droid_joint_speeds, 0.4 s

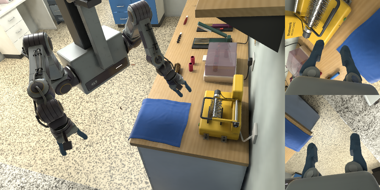R joints 163 1 -27 98 -15 -65 -12, 376 -346 427, 0 0 -100, 0 -100 0, 72. L joints 145 -9 13 127 24 2 -28, 388 226 245, 39 30 -87, -55 -68 -49, 36. Torso joints 580. Base. Camera 949 -380 1044, -62 39 -68, 66 73 -18

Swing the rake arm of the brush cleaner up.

[0.00, 0.00, 0.00, 0.00, 0.00, 0.00, 0.00, 0.00, -0.80, 0.13, -0.49, -0.15, -0.34, 1.49, -0.80, 0.50, 0.000, 0.000, 0.000, 0.000]
